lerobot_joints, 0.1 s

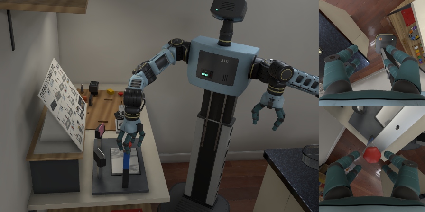R joints 71 14 -56 48 -124 98 35, 620 -165 251, 1 0 -100, -99 17 -1, 52, tips 19 -34 131, 19 34 131, -19 34 131, -19 -34 131. L joints 83 79 -61 126 -78 108 -41, 361 301 400, 0 0 -100, 0 -100 0, 60, tips 19 38 131, 19 -38 131, -19 -37 131, -19 38 131. Torso joints 829. Base. Camera 1510 353 978, -81 -37 -46, -46 89 9
{"right_j1.pos": 71.5, "right_j2.pos": 13.8, "right_j3.pos": -55.7, "right_j4.pos": 47.7, "right_j5.pos": -123.6, "right_j6.pos": 97.5, "right_j7.pos": 35.5, "right_grip.pos": 47, "right_thumb_x.pos": 18.8, "right_thumb_y.pos": -34.5, "right_thumb_z.pos": 131.4, "right_index_x.pos": 18.6, "right_index_y.pos": 34.2, "right_index_z.pos": 131.0, "right_middle_x.pos": -18.6, "right_middle_y.pos": 33.9, "right_middle_z.pos": 131.1, "right_ring_x.pos": -18.6, "right_ring_y.pos": -33.9, "right_ring_z.pos": 131.4, "left_j1.pos": 82.6, "left_j2.pos": 78.7, "left_j3.pos": -61.0, "left_j4.pos": 126.4, "left_j5.pos": -77.9, "left_j6.pos": 108.1, "left_j7.pos": -40.8, "left_grip.pos": 54, "left_thumb_x.pos": 18.6, "left_thumb_y.pos": 38.4, "left_thumb_z.pos": 130.8, "left_index_x.pos": 18.6, "left_index_y.pos": -38.0, "left_index_z.pos": 131.0, "left_middle_x.pos": -18.6, "left_middle_y.pos": -37.4, "left_middle_z.pos": 131.2, "left_ring_x.pos": -18.6, "left_ring_y.pos": 37.6, "left_ring_z.pos": 131.0, "t1.pos": 828.5, "forward.pos": 0.0, "left.pos": 0.0, "turn_left.pos": 0.0}

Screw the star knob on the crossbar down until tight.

{"right_j1.pos": 71.2, "right_j2.pos": 16.5, "right_j3.pos": -58.6, "right_j4.pos": 52.3, "right_j5.pos": -120.1, "right_j6.pos": 97.5, "right_j7.pos": 9.1, "right_grip.pos": 46, "right_thumb_x.pos": 18.8, "right_thumb_y.pos": -34.4, "right_thumb_z.pos": 131.4, "right_index_x.pos": 18.6, "right_index_y.pos": 33.8, "right_index_z.pos": 131.0, "right_middle_x.pos": -18.6, "right_middle_y.pos": 34.0, "right_middle_z.pos": 131.1, "right_ring_x.pos": -18.6, "right_ring_y.pos": -33.9, "right_ring_z.pos": 131.3, "left_j1.pos": 82.6, "left_j2.pos": 78.7, "left_j3.pos": -61.0, "left_j4.pos": 126.4, "left_j5.pos": -77.9, "left_j6.pos": 108.1, "left_j7.pos": -40.8, "left_grip.pos": 54, "left_thumb_x.pos": 18.6, "left_thumb_y.pos": 38.7, "left_thumb_z.pos": 130.8, "left_index_x.pos": 18.6, "left_index_y.pos": -37.3, "left_index_z.pos": 130.5, "left_middle_x.pos": -18.6, "left_middle_y.pos": -37.7, "left_middle_z.pos": 131.2, "left_ring_x.pos": -18.6, "left_ring_y.pos": 38.0, "left_ring_z.pos": 131.0, "t1.pos": 828.5, "forward.pos": 0.0, "left.pos": 0.0, "turn_left.pos": 0.0}
